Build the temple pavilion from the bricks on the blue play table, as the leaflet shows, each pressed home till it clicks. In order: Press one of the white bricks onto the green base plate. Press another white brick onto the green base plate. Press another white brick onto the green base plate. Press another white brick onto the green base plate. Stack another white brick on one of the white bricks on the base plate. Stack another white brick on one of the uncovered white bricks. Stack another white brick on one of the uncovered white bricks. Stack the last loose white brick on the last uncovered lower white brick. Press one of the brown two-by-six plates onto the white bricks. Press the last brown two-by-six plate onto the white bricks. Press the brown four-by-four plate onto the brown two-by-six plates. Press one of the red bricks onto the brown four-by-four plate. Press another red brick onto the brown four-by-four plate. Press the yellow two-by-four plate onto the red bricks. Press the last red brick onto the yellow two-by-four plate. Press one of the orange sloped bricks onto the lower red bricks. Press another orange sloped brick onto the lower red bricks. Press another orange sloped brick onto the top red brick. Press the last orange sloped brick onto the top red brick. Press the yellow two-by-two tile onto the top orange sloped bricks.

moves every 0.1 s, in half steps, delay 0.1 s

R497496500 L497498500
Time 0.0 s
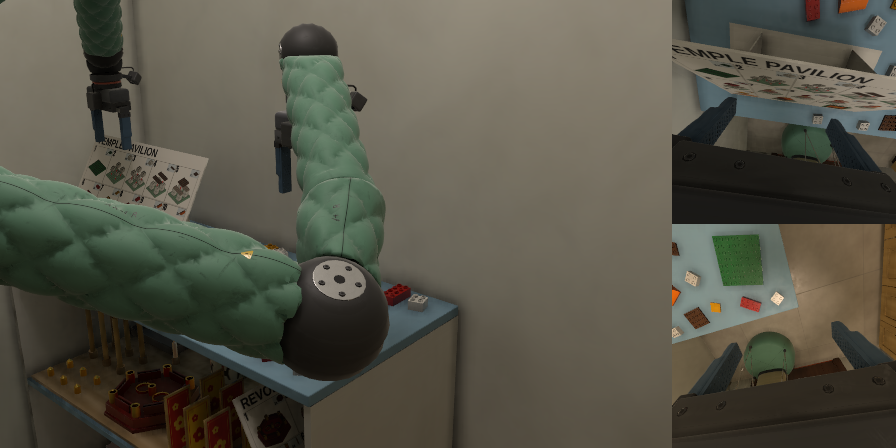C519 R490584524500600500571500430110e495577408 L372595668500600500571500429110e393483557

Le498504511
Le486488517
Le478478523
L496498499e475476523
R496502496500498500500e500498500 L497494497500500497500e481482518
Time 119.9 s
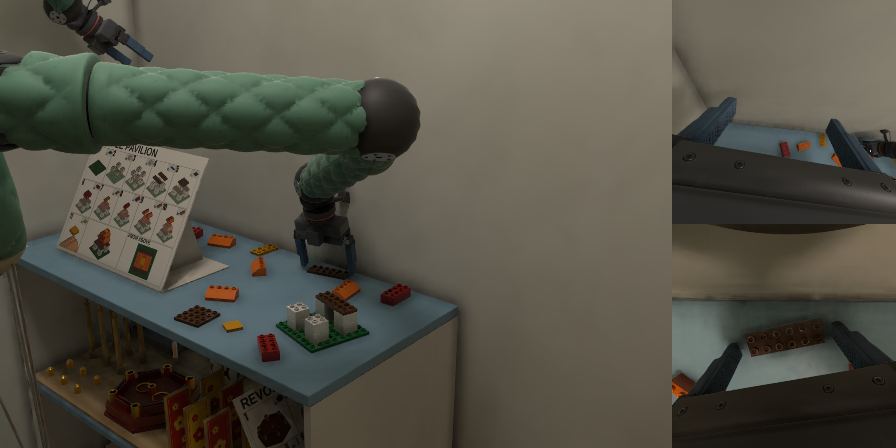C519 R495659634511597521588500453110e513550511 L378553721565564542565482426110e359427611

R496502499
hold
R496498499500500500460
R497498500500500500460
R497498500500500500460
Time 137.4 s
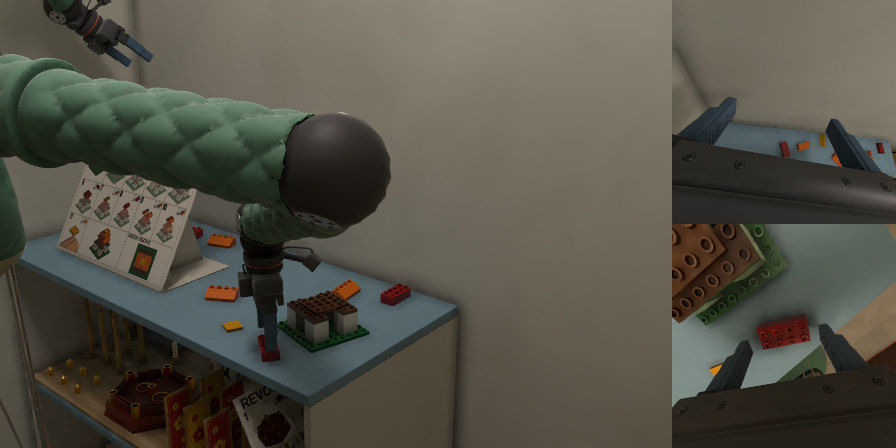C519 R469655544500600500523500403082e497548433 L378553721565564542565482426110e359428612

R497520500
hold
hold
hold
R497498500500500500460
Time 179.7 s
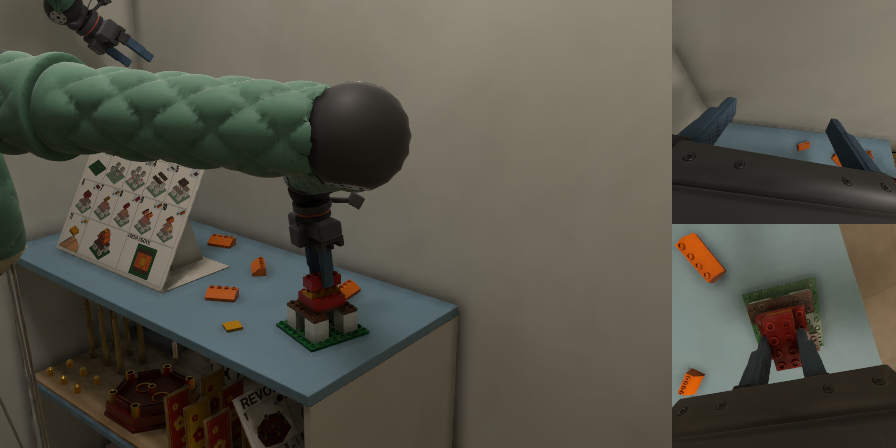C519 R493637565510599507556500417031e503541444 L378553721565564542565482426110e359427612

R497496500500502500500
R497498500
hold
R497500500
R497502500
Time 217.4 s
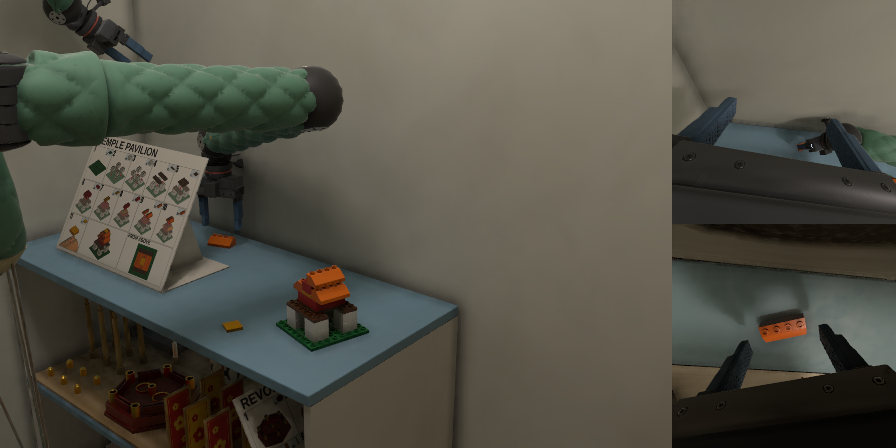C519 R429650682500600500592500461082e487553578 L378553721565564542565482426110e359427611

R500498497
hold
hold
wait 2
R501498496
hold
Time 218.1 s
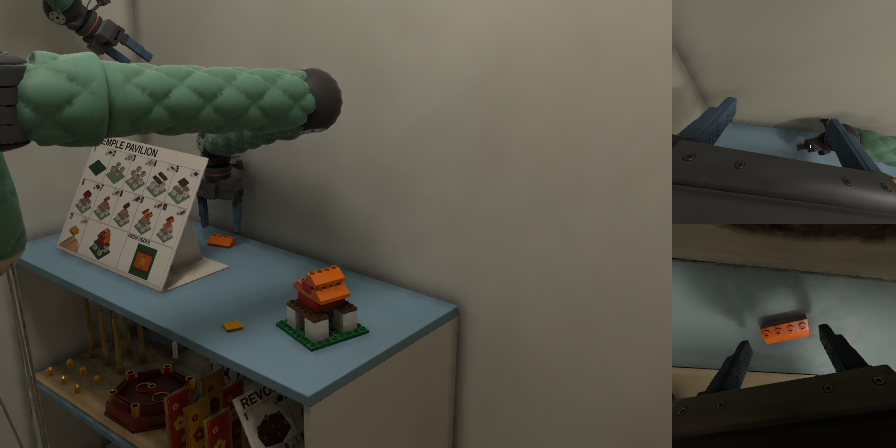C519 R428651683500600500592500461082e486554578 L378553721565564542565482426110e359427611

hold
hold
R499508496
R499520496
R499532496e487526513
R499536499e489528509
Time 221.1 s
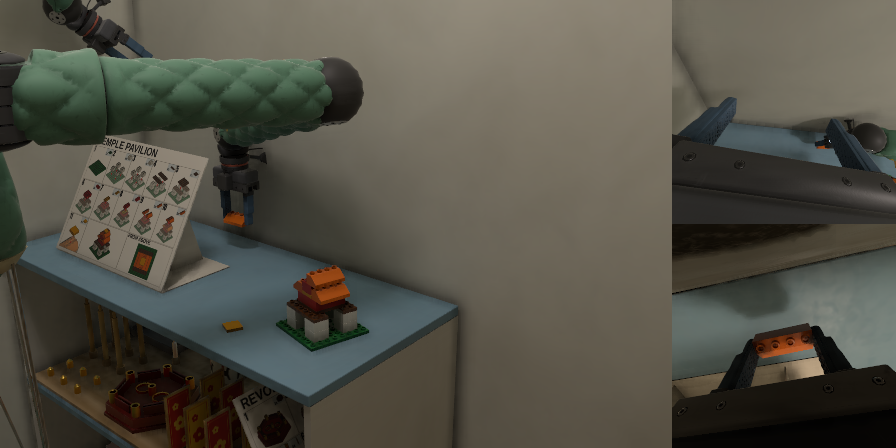C519 R442641671500600500574500433063e495548566 L378553721565564542565482426110e359427611

R566434427499554501500e540464422
R561444420499554501500
R557456410500554500500
R552466400500554500500
R548480393497554500500
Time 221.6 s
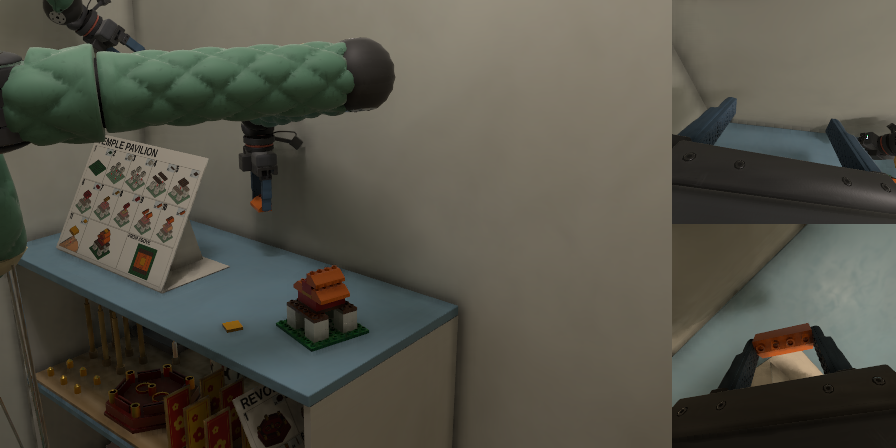C519 R459626651500600501534501406063e506538542 L378553721565564542565482426110e359427610

R545488390497556500500
R541496389499556499500e523496391
R540498388500556500500 Le514508517
R538498389500554500500
R538500389499554501500
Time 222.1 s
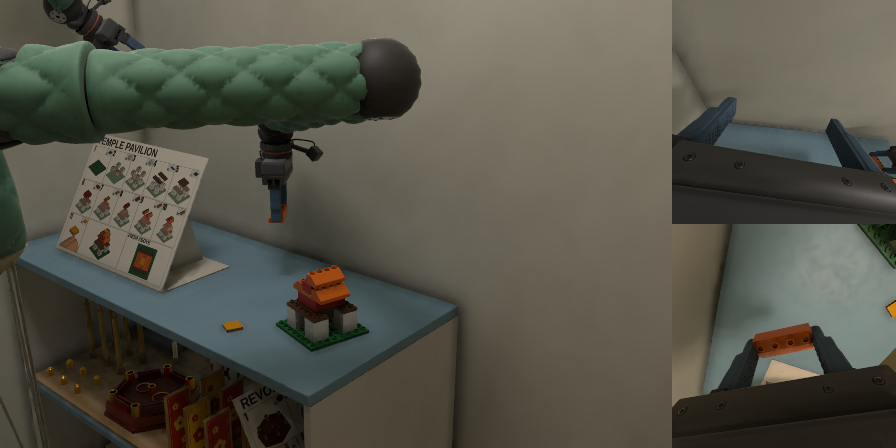C519 R470625623500600501486501401063e513536512 L378553721565564542565482426110e359426611

R538494389497554500500e501502387
R537496391497554500500e496502390
R537496391499554499500e490504387
R538498389500556500500e484506379
R537498393500552500500
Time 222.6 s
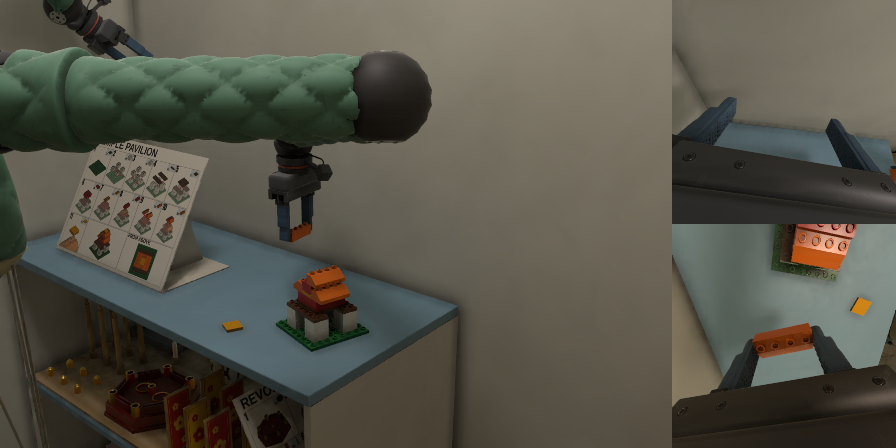C519 R481625595500600500441500419063e513537480 L378553721565564542565482426110e359427611

R538502395500550500500
R531504408499538499500
R524508426499524499500
R516520452499512499500
R508530474500504500500
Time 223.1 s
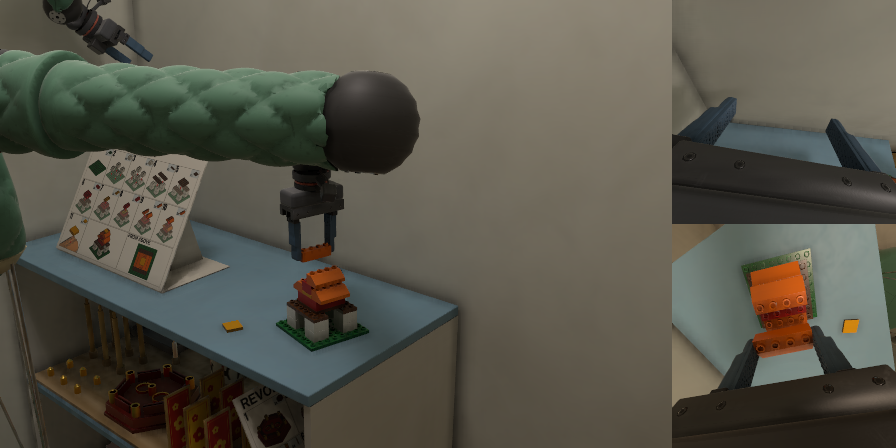C519 R489627571500600500417500444063e506539452 L378553721565564542565482426110e359427612

R501528490
R499520496
hold
R496502499
hold
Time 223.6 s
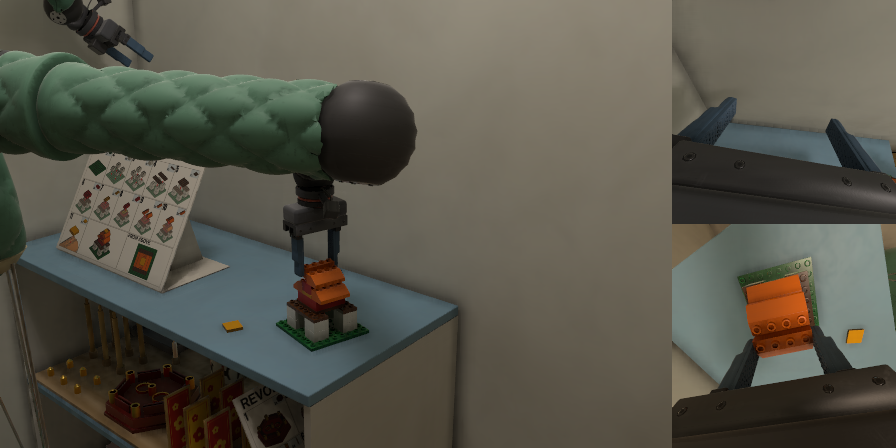C519 R490632569500600500417500444063e505542449 L378553721565564542565482426110e359427612

hold
hold
hold
R497496503
R496496504
hold
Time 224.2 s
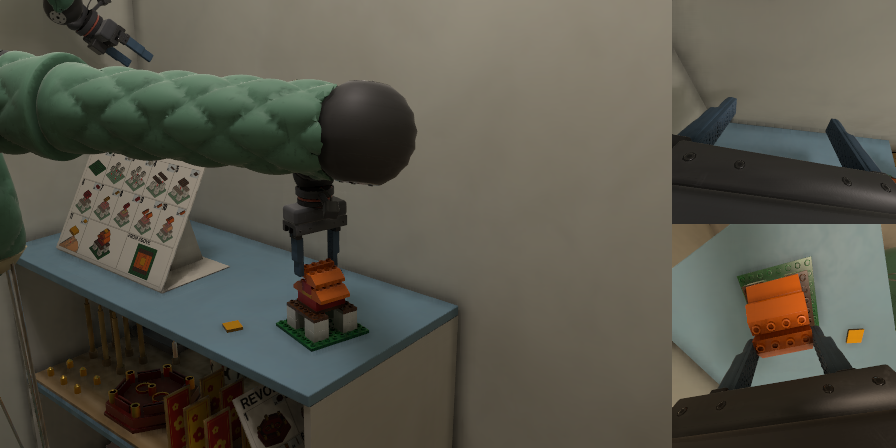C519 R490632569500600500417500444063e505542449 L378553721565564542565482426110e359427612

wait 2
R499498499
R499498496
R500498494
hold
R500498497
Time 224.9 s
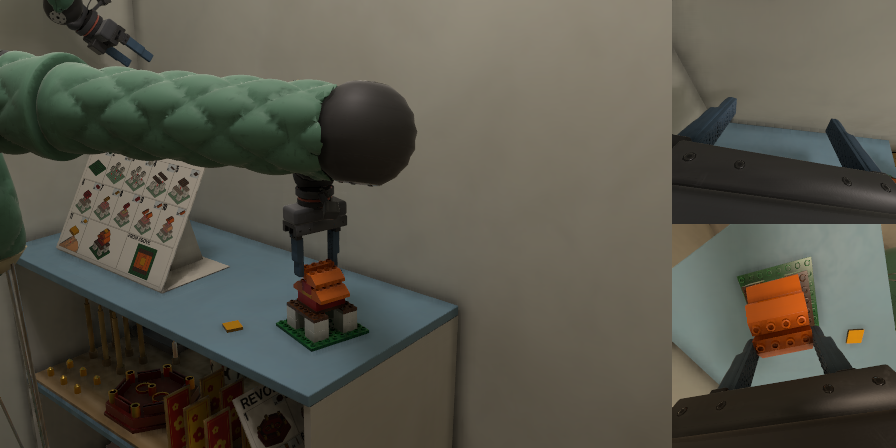C519 R490633569500600500417500444063e505542449 L378553721565564542565482426110e359427612

R499498499
R497502500
R497504500e506496514
R497510500
R497510500
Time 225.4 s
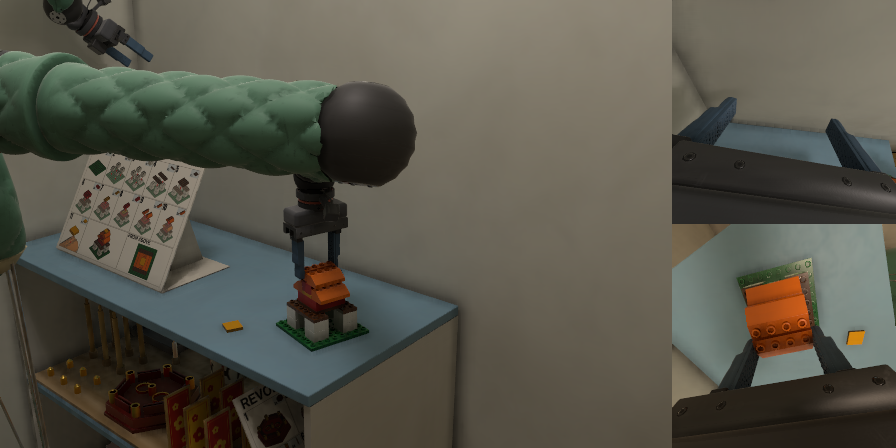C519 R490634569500600500417500444063e505542449 L378553721565564542565482426110e359427612

R497514500
R497514500
hold
hold
R499506499
R499502499
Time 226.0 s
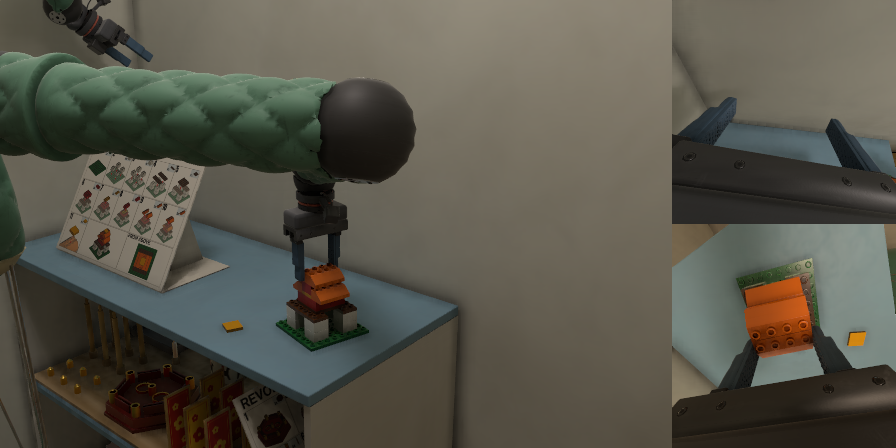C519 R490635569500600500417500444063e505541450 L378553721565564542565482426110e359428612

hold
R497500500
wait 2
R497500500500500500514
R497500500500500500511
hold
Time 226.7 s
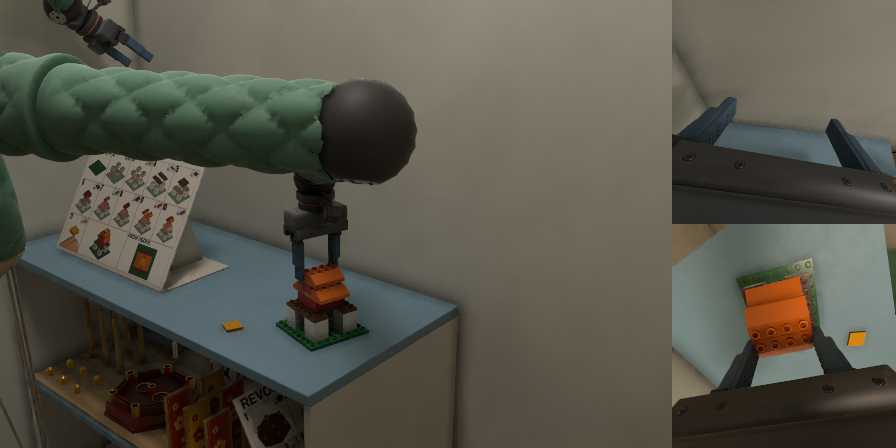C519 R490635569500600500417500444063e505542450 L378553721565564542565482426110e359428612

hold
hold
hold
R497488500
R497474500
R493458499
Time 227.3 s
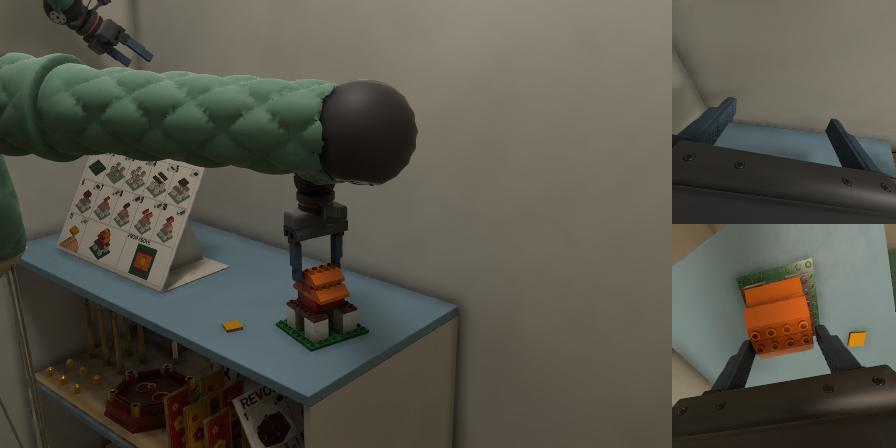C519 R490634569500600500417500444074e505542449 L378553721565564542565482426110e359428612

R484448499
R463456500500502500476
R434474499500506500500
R405498500500510500500e510500527
R392516499499510499500
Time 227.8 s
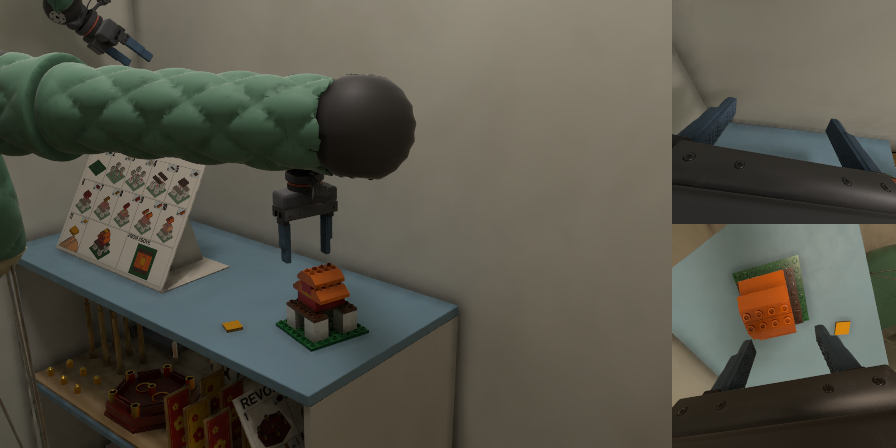C519 R483625569500600500416500446064e505540448 L378553721565564542565482426110e359428612

R391530500499510499500
R392544499500510500500
R407556498501512501500
R425566497500510500500e515534554
R443570498499508501500e513530552
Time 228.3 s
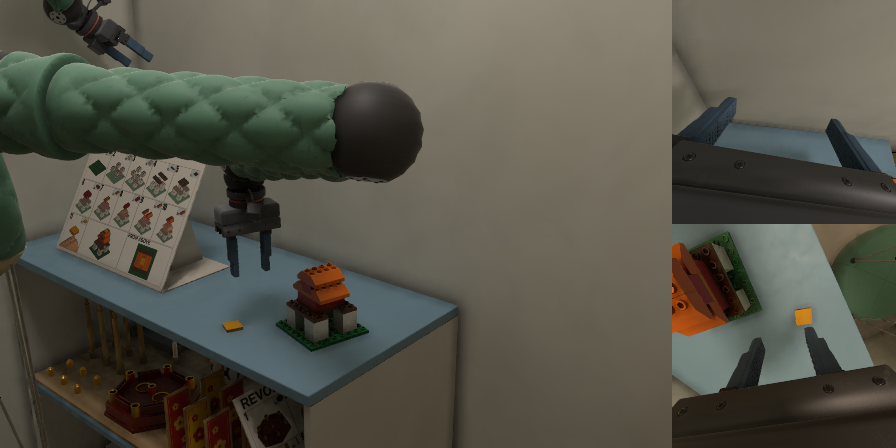C519 R458634569500600500411500454050e508544459 L378553721565564542565482426110e359427612

R465566499500506500500
R483550500500506500500
R492534500
R496518499
hold
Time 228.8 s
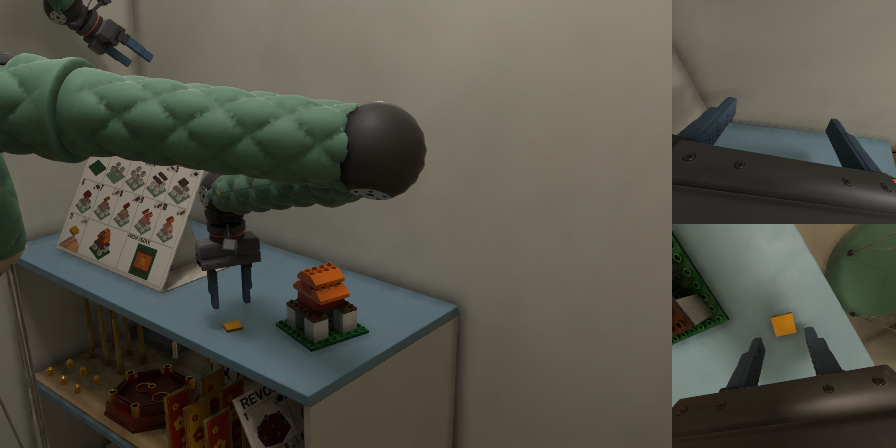C519 R450650568500600499409500459050e510551468 L378553721565564542565482426110e359427612

hold
hold
hold
R499510501
R499524501
R497536500
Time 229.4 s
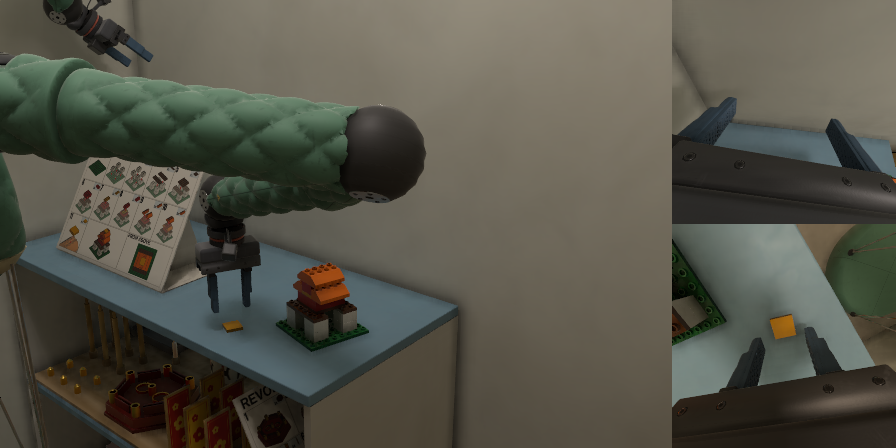C519 R450651568500600500409500459050e510552468 L378553721565564542565482426110e359427612

R499540499
R500534500
R497522500e502508513
R496510501
hold
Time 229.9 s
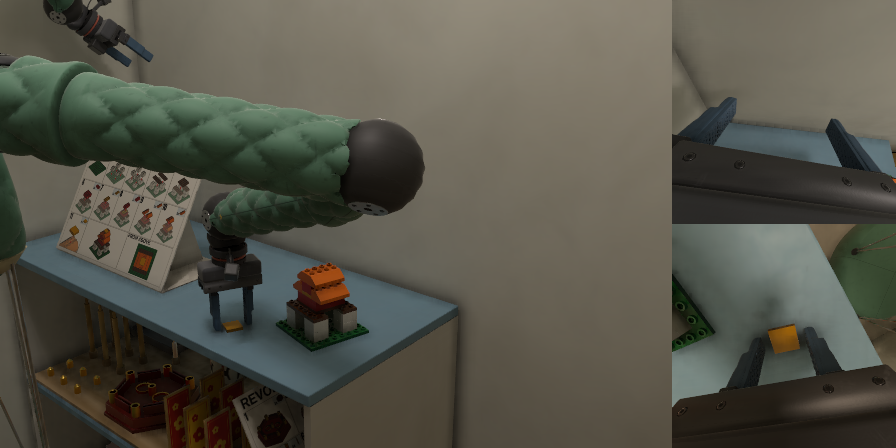C519 R450661568500600499409500459050e510557470 L378553721565564542565482426110e359427612

hold
R499498499500498500460
R499496499500498500460
R499496499500500500460
R497498500500502500460
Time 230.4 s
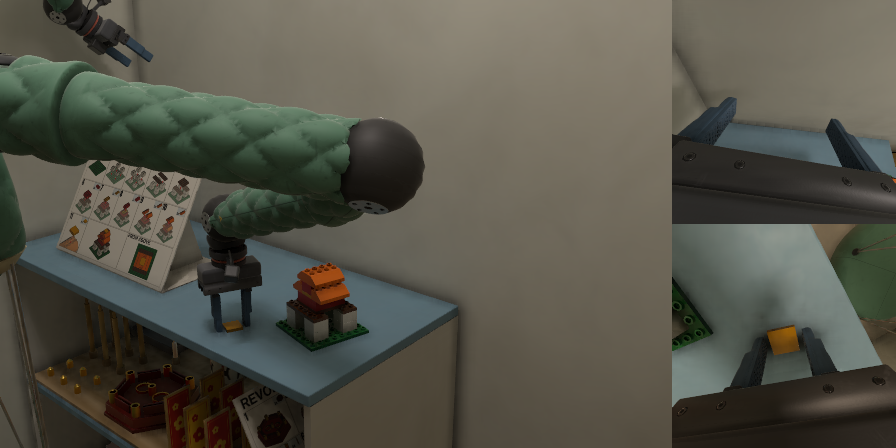C519 R450661568500600500409500458033e510556470 L378553721565564542565482426110e359427612

R497498500500500500490
R497498500500500500490
R497498500500500500490
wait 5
R497482500500502500500
R500464500500508500500
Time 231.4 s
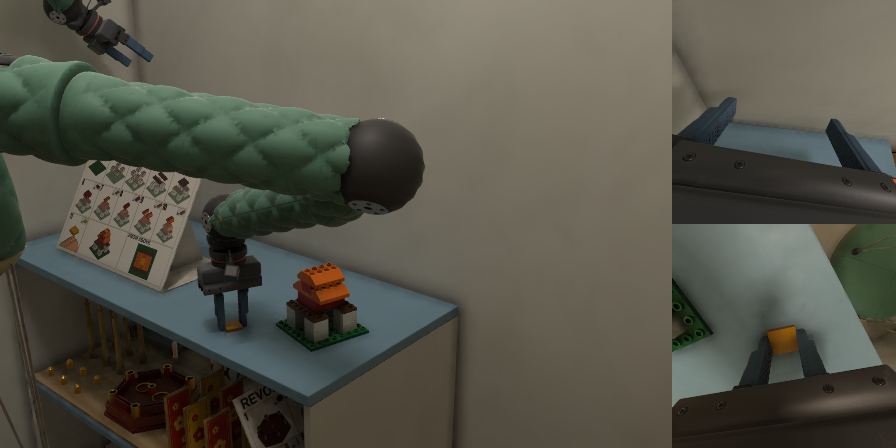C519 R450661568500600500409500459031e510557470 L378553721565564542565482426110e359427612

R503440500500526500500
R507420498500544500500e497470475
R516408498500558500500e495464468
R527406498500562500500e492464462
R542410497499564499500
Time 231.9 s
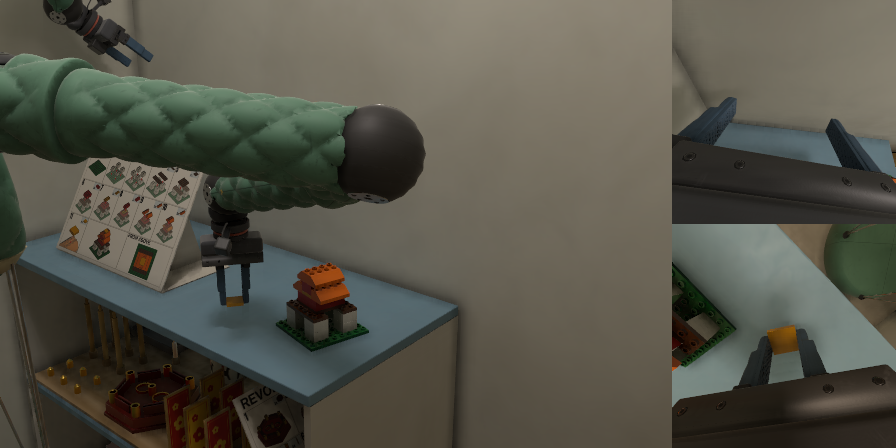C519 R452646568500600500401500485031e509550464 L378553721565564542565482426110e359427612

R557418496499564499500
R569434498499564499500
R581446498500564500500
R588458496500564500500e487482462
R592470495500562500500
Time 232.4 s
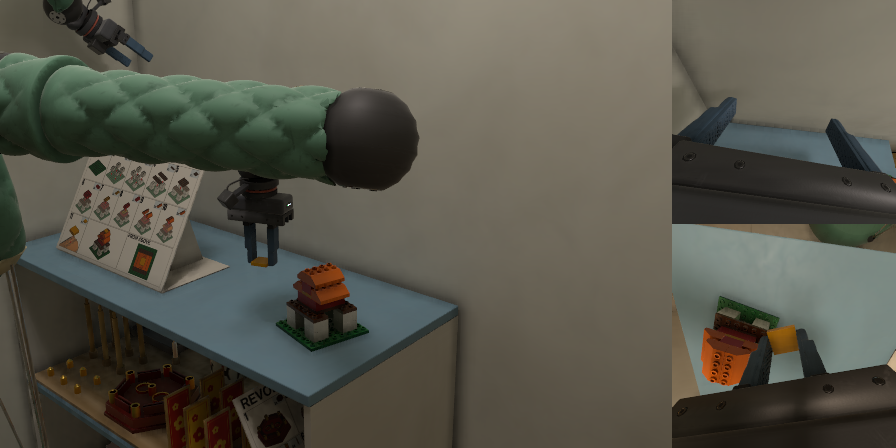C519 R468627568500600500409500542031e506544451 L378553721565564542565482426110e359427612

R589480495499560499500
R583492495499556499500
R562510496499542499500
R540524497501524499500
R517526500
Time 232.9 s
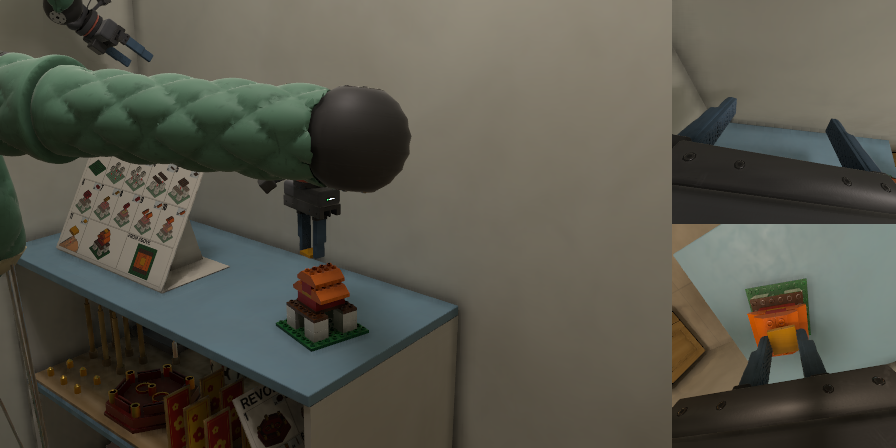C519 R490624566499600500440500580031e503542444 L378553721565564542565482426110e359428612

R504520499
R496508501
hold
hold
hold
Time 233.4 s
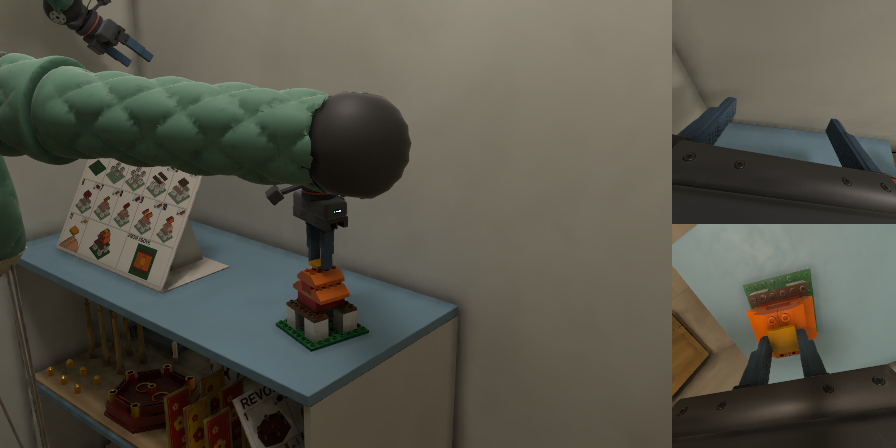C519 R492628566500600500444500583031e503544444 L378553721565564542565482426110e359427612

R499500499
R499502499499502499500
R497504500
R496504501
R497508500
R496514499
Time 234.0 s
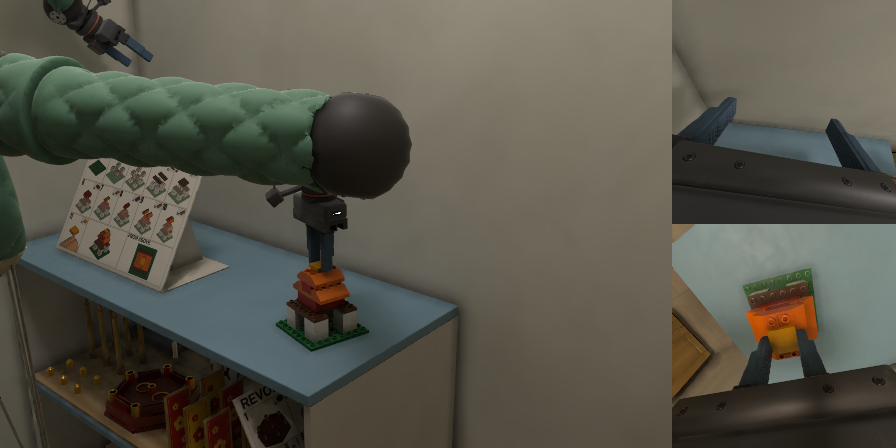C519 R492629566500600500444500583031e503544445 L378553721565564542565482426110e359427612

R496518499
R497520500
R497520500
hold
R496512499
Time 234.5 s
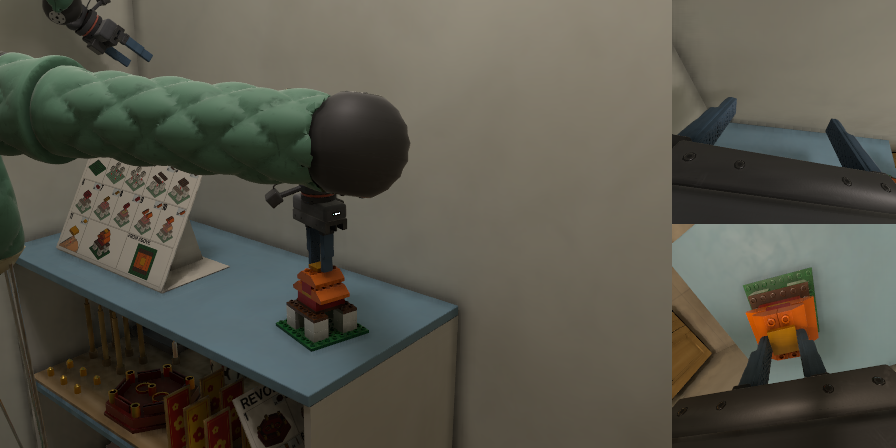C519 R492630566501600499444501583031e504544445 L378553721565564542565482426110e360428612

R496508499
R496506499
hold
hold
R496498499e503494506
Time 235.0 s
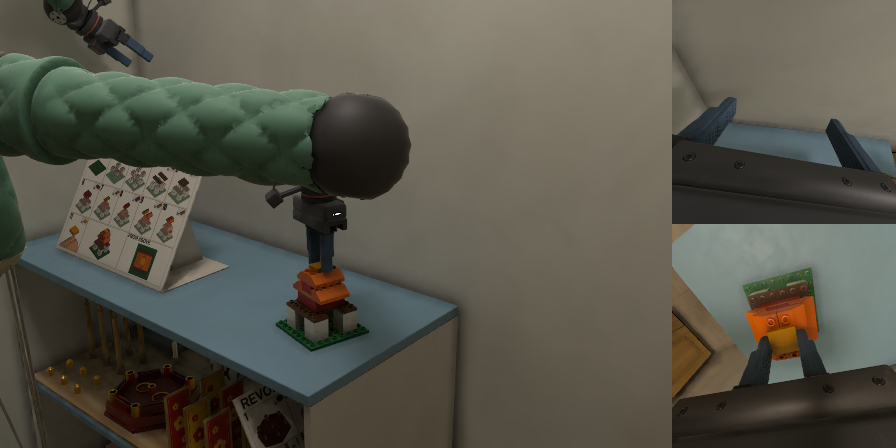C519 R492630566501600499444501583031e503545445 L378553721565564542565482426110e359428612

R496492499
R499490499
R499490499500498500500
hold
R496496499
